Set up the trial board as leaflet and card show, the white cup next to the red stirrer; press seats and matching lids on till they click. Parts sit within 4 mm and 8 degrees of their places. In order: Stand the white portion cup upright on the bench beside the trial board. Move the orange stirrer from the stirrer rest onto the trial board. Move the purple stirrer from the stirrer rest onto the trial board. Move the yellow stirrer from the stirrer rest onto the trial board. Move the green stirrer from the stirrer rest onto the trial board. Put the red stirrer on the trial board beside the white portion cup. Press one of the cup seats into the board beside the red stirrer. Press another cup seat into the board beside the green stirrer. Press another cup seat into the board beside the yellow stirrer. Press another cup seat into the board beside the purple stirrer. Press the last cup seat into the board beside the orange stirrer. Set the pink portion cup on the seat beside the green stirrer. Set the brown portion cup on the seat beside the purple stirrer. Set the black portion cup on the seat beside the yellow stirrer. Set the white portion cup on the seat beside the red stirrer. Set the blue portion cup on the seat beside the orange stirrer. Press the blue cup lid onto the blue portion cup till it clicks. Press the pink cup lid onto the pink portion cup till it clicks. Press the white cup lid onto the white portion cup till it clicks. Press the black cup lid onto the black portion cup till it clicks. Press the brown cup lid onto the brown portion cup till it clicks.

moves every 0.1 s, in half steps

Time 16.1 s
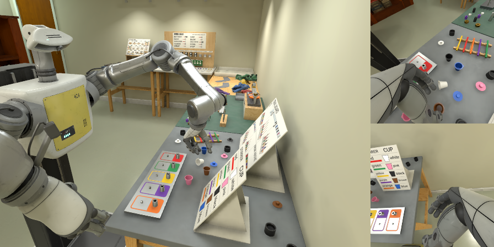C522 R445581339490572568576550459048t513519634i525582636m507582635r490543571e343529307 L517609448547588506570467437047t513481634i525418635m506418635r489456572e475517493

L486534589579526513500e507562440
L491516564562518509500e504552450
L494506542544510504500e500538462
L495500524524504501500e501524476
L496498510
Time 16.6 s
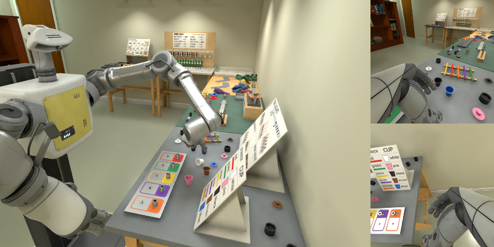C522 R445581339490572569576550459048t513519634i525582636m507582635r490543571e343529307 L515612461544583535562500422047t513481634i525418635m506418635r489456572e476527484

hold
hold
L498520502t500502500i500498500m500497500
L496542502
L496548502
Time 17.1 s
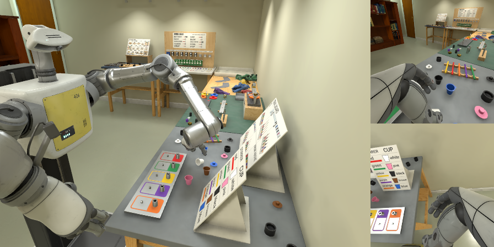C522 R445581339490572569576550459048t513519634i525582636m507582635r490543571e343529307 L515618461544582536562500422050t513482634i525416635m506415635r489456572e477530483

L498538502500500500500
L498520502
L498506502
hold
hold
L500508502
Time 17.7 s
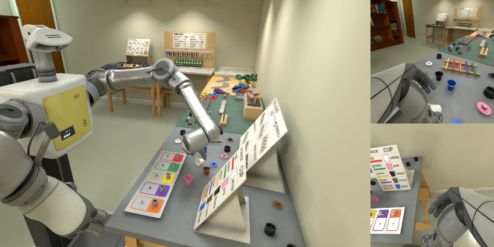C522 R445581339490572569576550459048t513519634i525582636m507582635r490543571e343529307 L515622461544582536562500422051t513483634i525416635m506415635r489456572e477534481

L502520500
L502530500
L500534502
L500530502
L498522502
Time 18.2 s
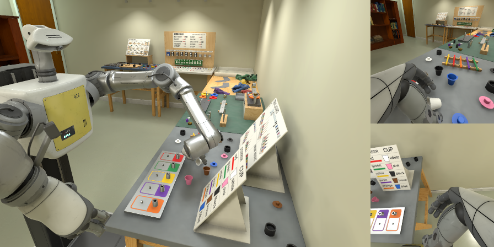C522 R445581339490572569576550459048t513519634i525582636m507582635r490543571e343529307 L516628461544582536563501422051t513483634i525416635m506415635r489456572e478540480

L498512502
hold
hold
hold
Lt501496500i500503500m500504500
Lt501492500i500507500m500507500
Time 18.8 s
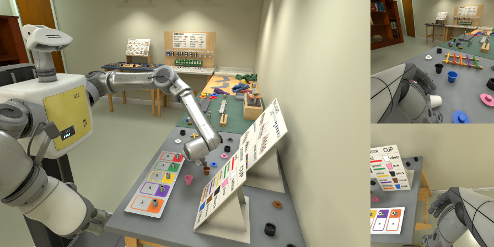C522 R445581339490572569576550459048t513519634i525582636m507582635r490543571e343529307 L516631461544582536562500422049t513482634i525416635m506416635r489456572e478541480

Lt502489500i500510500m500510500
Lt502489500i500511500m500510500
Lt500499500i500501500m500501500
Lt501489497i500506499m500506498r500500498
Lt500499500i500502500m500502500r500501500
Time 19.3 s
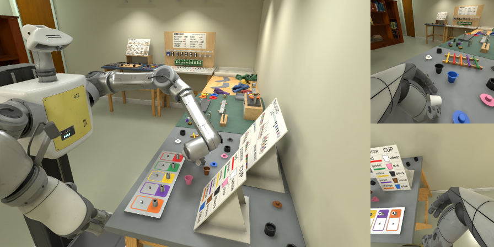C522 R445581339490572569576550459048t513519634i525582636m507582635r490543571e343529307 L516631461544582536562500422023t516467633i525429635m506428635r489456571e478541480

Lt500497500i500504500m500504500
Lt500497499m500502499
Lt502479493i499510497m500510496r500499497
L498486502498500502500t503468487i498516495m500516494r500500497
L498466502494498506500t502474490i498513495m500515494r500500497
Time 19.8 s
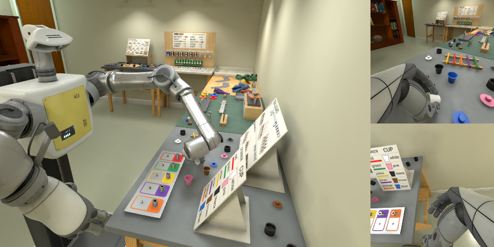C522 R445581339490572569576550459048t513519634i525582636m507582635r490543571e343529307 L516629460543583535562500422014t517462632i525434634m507429635r489457569e478540480

L498460504489492513500t501483494i499508497m499513495r500500497
L498474506483488519500t500490497i499503499m499508497r500500497
L498492510477484525500t499492498i499502500m500507498r500500497
L497498512475484527500t499492498i499502500r500499497
L497498512475484525500t499495499i500501500m500505498r500499497
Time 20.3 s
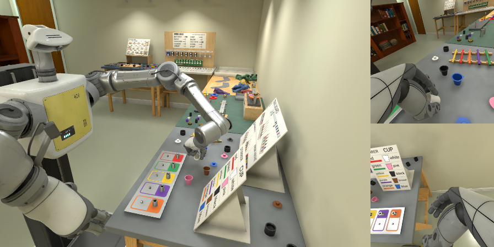C522 R445581339490572569576550459048t513519634i525582636m507582635r490543571e343529307 L515625461523594524571500430016t516464633i525434635m507429635r489456564e480539490

L494496510473484523500t499497499i500499500m500504498r500499497
L494496510473484523500t499498499r500499497
L495498512471484523500t498499499i500498500m500503499
L496502510471484521500t499497499i500499500m500504499r500499500
L498504510469484519500t499495499i500501500
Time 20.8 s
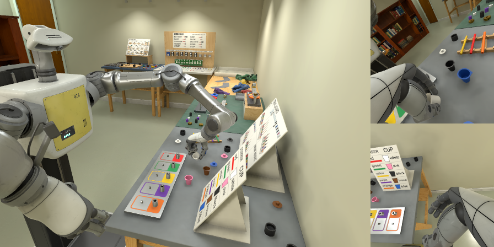C522 R445581339490572569576550459048t513519634i525582636m507582635r490543571e343529307 L513625462503600504580500440019t516466633i525432635m507429635r489455561e483543503

L498506510469484519500t499490497i500504499m500507498r500499500
L499506512469484519500t500487496i499505498m500508497
L496506510469484519500t500487496
L496504510469484517500t499488497i499504499m499509497r500500499
L494506510469484517500t499490497i500503500m499508497
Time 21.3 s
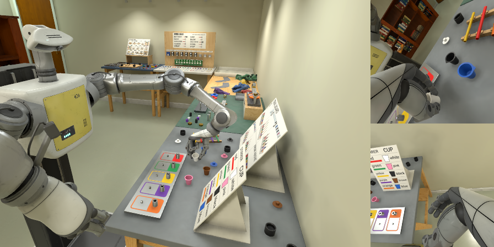C522 R445581339490572569576550459048t513519634i525582636m507582635r490543571e343529307 L512627463487596473588499453016t516464633i525435634m506430635r489454560e484550516

L494508510467486517500t499489497m500509497
L496508510471486515500t499490497m500508497
L498506510475488513500t499492498i500502499m500506498e499528526
L498504506482492509500t498496499i500499500m500504499
L498502504490496504500t498499499i500498500m500503499r500500501
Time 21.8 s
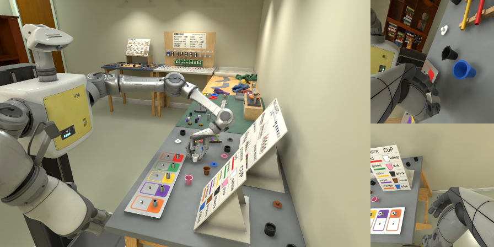C522 R445581339490572569576550459048t513519634i525582636m507582635r490543571e343529307 L512628464480586453593500462017t516465633i525434634m507430635r489454560e483557526

Lt498499500
L498498502t498499500r500501502
Lt498495499i500501500m500504499
L496502502504500498500t499493498i500502500
L494508500508500492500t499493498m500504499r500499499
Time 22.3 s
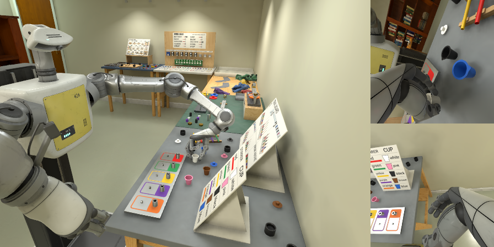C522 R445581339490572569576550459048t513519634i525582636m507582635r490543571e343529307 L511629464481587454593500463017t516466634i525434634m507430635r489455562e483557526

L494510498508500490500t498494499m500505498
L498508500t498496499
L500506504t498497499
Lt498497499i500499500m500503499r500501501
Lt498498499r500501502
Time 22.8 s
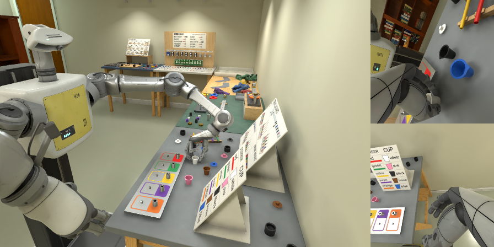C522 R445581339490572569576550459048t513519634i525582636m507582635r490543571e343529307 L511631464484588456593498462018t516467634i525434634m507430635r489454562e483556526

Lt498497499r500501503
Lt498497499
Lt499498500m500501500r500500501
Lt500499500m500501500r500500498
Lt500501500m500499500
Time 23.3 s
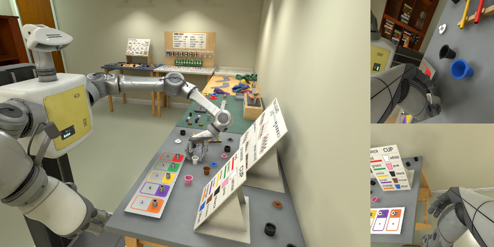C522 R445581339490572569576550459048t513519634i525582636m507582635r490543571e343529307 L511631464484588456593498463019t516467634i525434635m507430635r489455564e483556526

Li500499500
Lt500501500i500498500m500499500
Lt500501500i500498500m500499500
Lt499505500i500494500m500495500r500500501
Lt499509500i500490501m500492500r500501505
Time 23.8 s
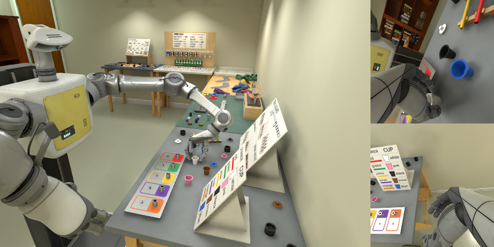C522 R445581339490572569576550459048t513519634i525582636m507582635r490543571e343529307 L511631464484588456593498463027t515471634i525429635m507426635r489455563e483556526

Lt498511500i500488501m500489500r500501506
Li500491501m500493500r500501506
Lt499505500i500495500r500501504
Lr500501503
Li500499500r500500502
hold
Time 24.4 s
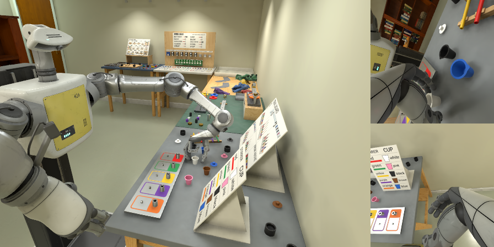C522 R445581339490572569576550459048t513519634i525582636m507582635r490543571e343529307 L511631464484588456593498463047t513481634i525418635m507417635r489457571e483556526

L498486502
L496460500i500499500
L496444500
L496444502
L496462504
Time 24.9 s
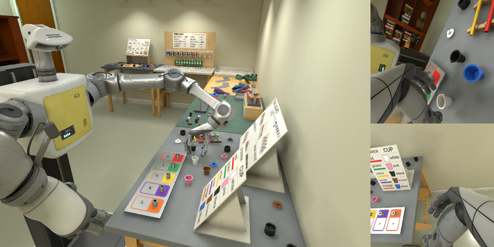C522 R445581339490572569576550459048t513519634i525582636m507582635r490543571e343529307 L511620463485588456593497463048t513481634i525417636m507417635r489456571e483551528

L496480502500500500500
L498496502
hold
hold
hold
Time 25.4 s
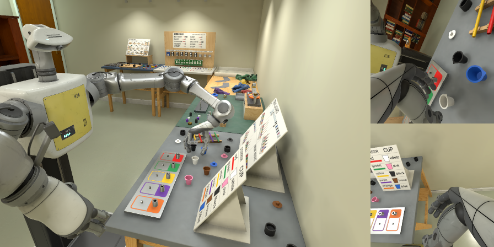C522 R445581339490572569576550459048t513519634i525582636m507582635r490543571e343529307 L511619463485588456593497463048t513481634i525417636m507417635r489456571e483550528

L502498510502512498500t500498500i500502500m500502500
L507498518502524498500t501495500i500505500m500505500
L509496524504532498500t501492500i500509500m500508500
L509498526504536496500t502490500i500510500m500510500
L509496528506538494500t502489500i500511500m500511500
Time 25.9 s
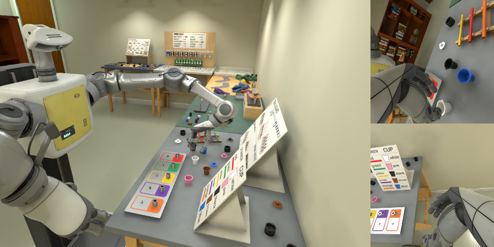C522 R445581339490572569576550459048t513519634i525582636m507582635r490543571e343529307 L513619469477590462581496442029t515472634i525427636m507427635r489456571e483549524

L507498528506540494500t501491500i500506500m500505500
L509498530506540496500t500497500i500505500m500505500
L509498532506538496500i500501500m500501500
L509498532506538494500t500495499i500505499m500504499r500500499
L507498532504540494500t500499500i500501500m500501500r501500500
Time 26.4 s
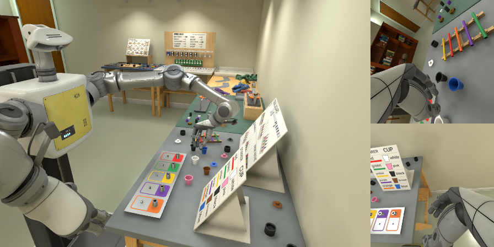C522 R445581339490572569576550459048t513519634i525582636m507582635r490543571e343529307 L516619477470592475557496418014t516465634i525435635m507434635r489456571e483546519

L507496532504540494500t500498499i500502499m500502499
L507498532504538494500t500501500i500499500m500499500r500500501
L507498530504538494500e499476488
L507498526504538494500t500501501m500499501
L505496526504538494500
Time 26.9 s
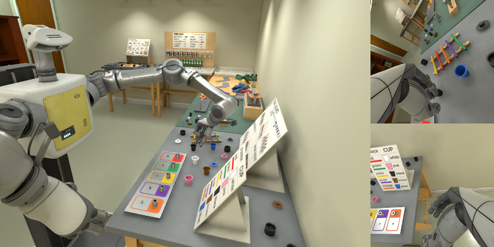C522 R445581339490572569576550459048t513519634i525582636m507582635r490543571e343529307 L518619484468594488525496403015t516465634i525434635m507433635r489456572e483539519

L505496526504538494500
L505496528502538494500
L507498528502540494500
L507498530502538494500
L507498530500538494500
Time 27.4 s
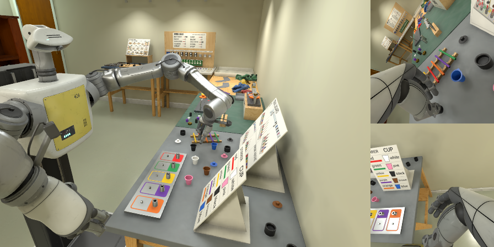C522 R445581339490572569576550459048t513519634i525582636m507582635r490543571e343529307 L520619491471596501491498400015t516465634i525434635m507433636r489456572e481533523

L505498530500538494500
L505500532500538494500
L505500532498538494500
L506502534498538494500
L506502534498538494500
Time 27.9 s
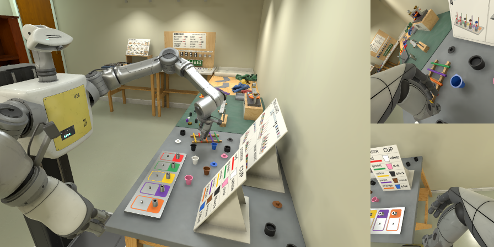C522 R445581339490572569576550459048t513519634i525582636m507582635r490543571e343529307 L523620499477597508457498410015t516465634i525434635m507433636r489456572e478527532

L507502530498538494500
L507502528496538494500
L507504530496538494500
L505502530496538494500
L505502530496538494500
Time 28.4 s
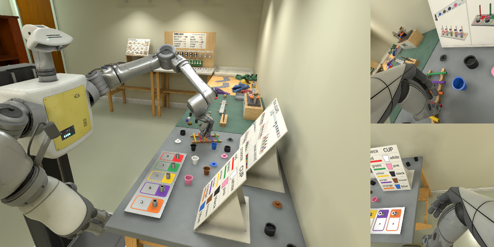C522 R445581339490572569576550459048t513519634i525582636m507582635r490543571e343529307 L525621506485598512429498429015t516465634i525434635m507433636r489456572e473524543

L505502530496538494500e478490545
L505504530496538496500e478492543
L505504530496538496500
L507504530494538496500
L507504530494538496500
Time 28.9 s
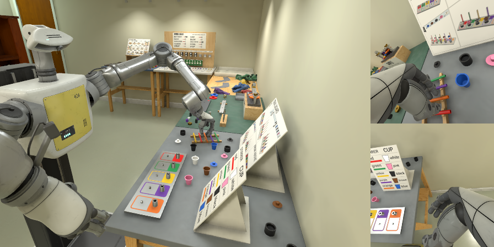C522 R445581339490572569576550459048t513519634i525582636m507582635r490543571e343529307 L528622513493599512409498458015t516465634i525434635m507433636r489456572e467522555

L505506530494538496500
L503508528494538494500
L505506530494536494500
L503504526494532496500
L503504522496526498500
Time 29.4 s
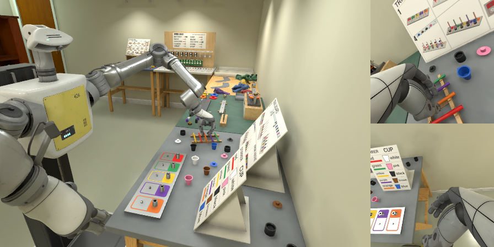C522 R445581339490572569576550459048t513519634i525582636m507582635r490543571e343529307 L530624519499600509401500488015t516465634i525434635m507433636r489456572e459524568

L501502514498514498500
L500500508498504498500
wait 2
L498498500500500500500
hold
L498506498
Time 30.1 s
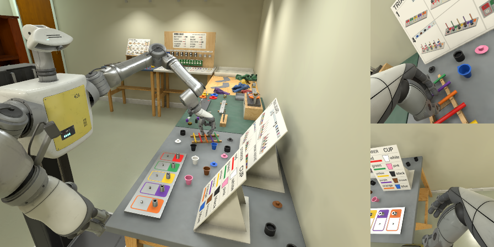C522 R445581339490572568576550459048t513519634i525582636m507582635r490543571e343529307 L530624521500600508400501492015t516465634i525434635m507433636r489456572e457524570

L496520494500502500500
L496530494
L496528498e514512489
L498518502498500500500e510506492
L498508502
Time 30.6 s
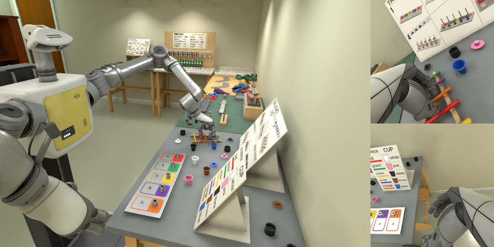C522 R445581339490572568576550459048t513519634i525582636m507582635r490543571e343529307 L530630520500600508400500493015t516465634i525434635m507434635r489456572e460527569

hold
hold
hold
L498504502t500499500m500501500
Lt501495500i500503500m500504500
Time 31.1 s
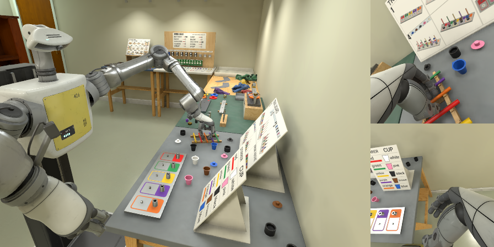C522 R445581339490572569576550459048t513519634i525582636m507582635r490543571e343529307 L530630520500600507400501493014t516465634i525434635m507435635r489456572e460527568

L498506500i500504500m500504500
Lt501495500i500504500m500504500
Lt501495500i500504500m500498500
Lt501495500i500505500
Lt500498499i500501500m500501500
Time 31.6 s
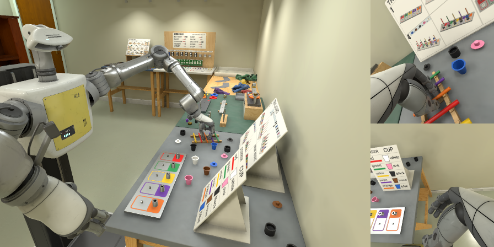C522 R445581339490572568576550459048t513519634i525582636m507582635r490543571e343529307 L530630519500600508400501493005t517460635i526438636m507438635r489456572e460527568

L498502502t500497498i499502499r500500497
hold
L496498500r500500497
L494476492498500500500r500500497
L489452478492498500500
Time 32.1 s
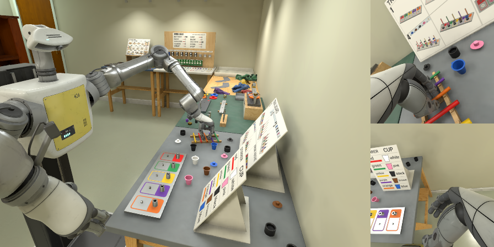C522 R445581339490572568576550459048t513519634i525582636m507582635r490543571e343529307 L529629519500600507400501493005t517459634i525439636m507438635r489456568e460526569

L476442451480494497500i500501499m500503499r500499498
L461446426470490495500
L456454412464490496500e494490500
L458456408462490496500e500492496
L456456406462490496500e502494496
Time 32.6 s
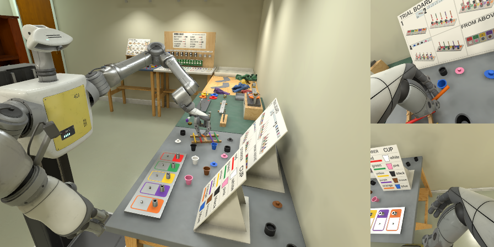C522 R445581339490572569576550459048t513519634i525582636m507582635r490543571e343529307 L521616499504598482401502485005t517459634i526438635m507439635r489455566e456522570

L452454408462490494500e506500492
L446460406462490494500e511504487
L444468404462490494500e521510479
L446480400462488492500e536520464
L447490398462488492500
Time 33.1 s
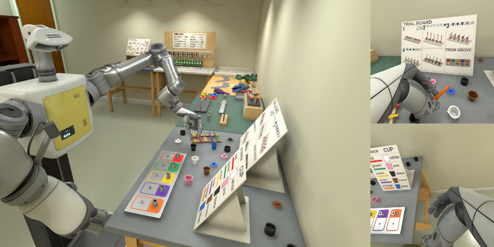C522 R445581339490572568576550459048t513519634i525582636m507582635r490543571e343529307 L510607476512588455403501476005t517460634i526438635m507439635r489455566e460524566

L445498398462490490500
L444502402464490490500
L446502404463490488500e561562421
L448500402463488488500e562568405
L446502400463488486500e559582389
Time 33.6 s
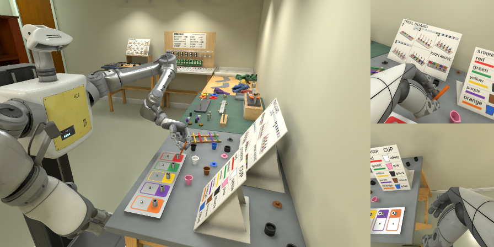C522 R445581339490572568576550459048t513519634i525582636m507582635r490543571e343529307 L496606447526566429406501466005t517460634i526438635m507439635r489455566e475537549

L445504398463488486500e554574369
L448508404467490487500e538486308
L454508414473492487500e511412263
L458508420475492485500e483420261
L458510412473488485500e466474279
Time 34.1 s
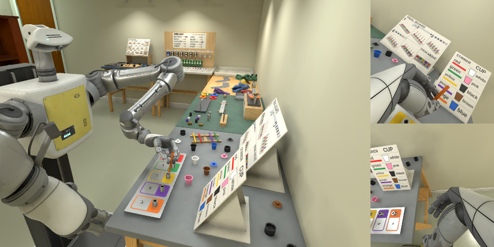C522 R445581339490572569576550459048t513519634i525582636m507582635r490543571e343529307 L484606422538540417409501459005t517460634i526438635m507439635r489455566e481534501

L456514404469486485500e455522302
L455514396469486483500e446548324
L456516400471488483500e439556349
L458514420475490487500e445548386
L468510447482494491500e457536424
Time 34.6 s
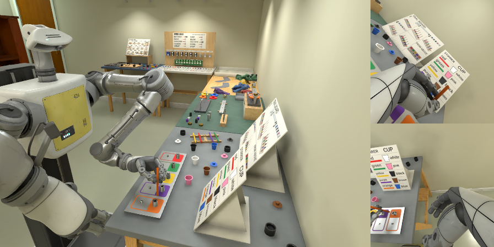C522 R445581339490572568576550459048t513519634i525582636m507582635r490543571e343529307 L474609397550512414414500450005t517460634i526438635m507439635r489455566e468543459

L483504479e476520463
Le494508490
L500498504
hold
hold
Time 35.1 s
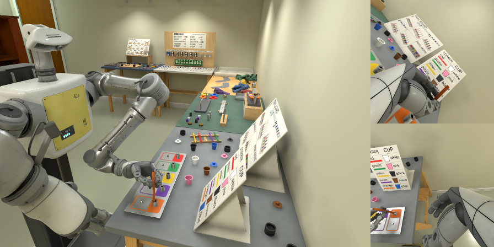C522 R445581339490572568576550459048t513519634i525582636m507582635r490543571e343529307 L472610394551508414414500449005t517460634i526438635m507439635r489455566e466545455

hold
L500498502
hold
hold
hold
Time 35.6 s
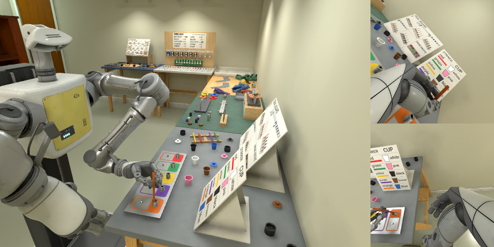C522 R445581339490572569576550459048t513519634i525582636m507582635r490543571e343529307 L472610394551508414414500449005t517460634i526438635m507439635r489455566e466545455

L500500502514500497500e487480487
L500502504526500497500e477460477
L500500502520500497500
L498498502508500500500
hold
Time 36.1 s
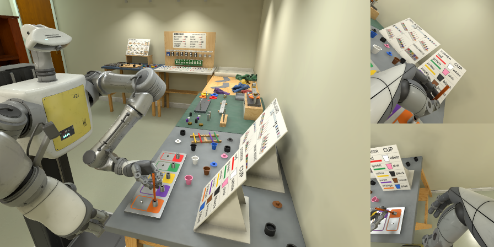C522 R445581339490572569576550459048t513519634i525582636m507582635r490543571e343529307 L472611394551518416414507449005t517460634i526438635m507439635r489455566e463540452

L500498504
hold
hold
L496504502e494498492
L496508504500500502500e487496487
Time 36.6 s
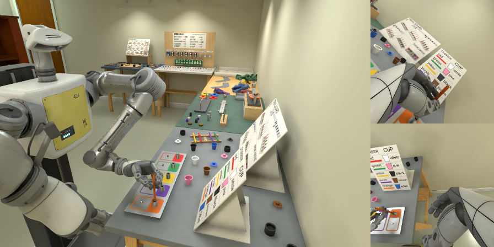C522 R445581339490572569576550459048t513519634i525582636m507582635r490543571e343529307 L472611394551518416414507449005t517460634i526438635m507439635r489455566e462540452

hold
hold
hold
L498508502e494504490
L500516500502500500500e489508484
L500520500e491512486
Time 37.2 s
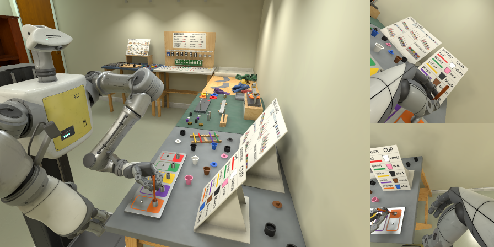C522 R445581339490572569576550459048t513519634i525582636m507582635r490543571e343529307 L472614394551519416414507449005t517460634i526438635m507439635r489455566e460539449

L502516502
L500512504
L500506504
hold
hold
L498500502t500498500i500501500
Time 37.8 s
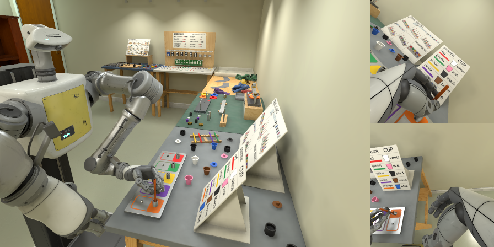C522 R445581339490572569576550459048t513519634i525582636m507582635r490543571e343529307 L472617394551519416414507449005t517460634i526438635m507439635r489455566e460542448

Lt500499500m500501500
Lt500501500i500499500m500499500
L498498504
L498496504t500501500i500499500m500499500
L496492506t500501500i500499500m500498500
L487484527502500502500t500503500i500497500m500497500e496480500
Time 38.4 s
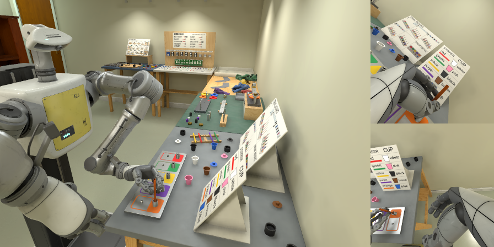C522 R445581339490572569576550459048t513519634i525582636m507582635r490543571e343529307 L472616395551519416414507449008t517461634i526437635m507438635r489455566e460541448

L484478553504500504500m500496500r500500501e490456498
L504480580514504507500t500503500r500501503e503440522
L532486597523508511500m500498500r500501504e522428553
L555490606529508515500i500499500e542424588
L561492605531508517500t500501500r500500502e543420604
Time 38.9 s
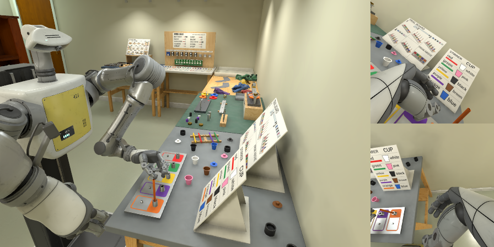C522 R445581339490572569576550459048t513519634i525582636m507582635r490543571e343529307 L476613414545535418411507454015t516465634i526434635m507434635r489456570e463526458

L561492603533508517500e527416603
L559492603533510517500r500500501e510410598
L561490603533510517500e498412600
L561490605533508517500e506424630
L559492607533508515500e509444656
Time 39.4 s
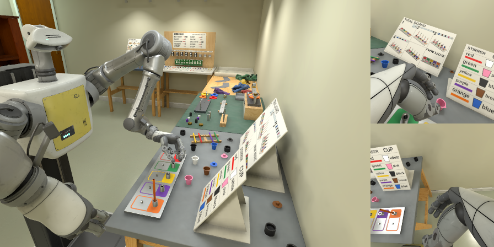C522 R445581339490572569576550459048t513519634i525582636m507582635r490543571e343529307 L490613438533560427407506463016t516465634i526433635m507433635r489456571e468506486

L557494608533508513500e503458664
L557498604535508512500e489468651
L556498600535508512500e480474629
L556498600535510512500e475478607
L559500601533510511500e474482583
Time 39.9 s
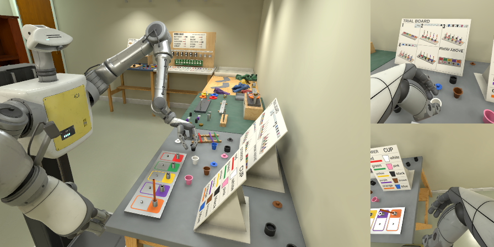C522 R445581339490572569576550459048t513519634i525582636m507582635r490543571e343529307 L506614467518584448404504473016t516465634i526433635m507433635r489456571e465497524

L561504601535510510500e477488559
L560504599534510508500e482500555
L560510595534508508500e493516560
L558520596534508508500e503534562
L558524594536510506500e508540552
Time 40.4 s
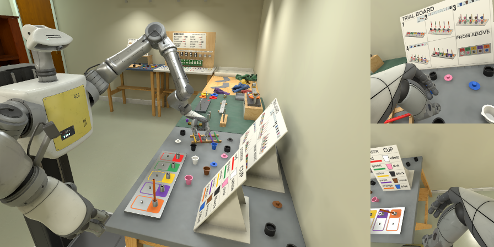C522 R445581339490572569576550459048t513519634i525582636m507582635r490543571e343529307 L521617493508596474402503481016t516465634i526433635m507433635r489456571e461499541

L558524594536512506500e510540540
L558522594536512506500e512542534
L558520592534510506500e513546531
L545518576528508505500e511542528
L531514557520506503500e509536522
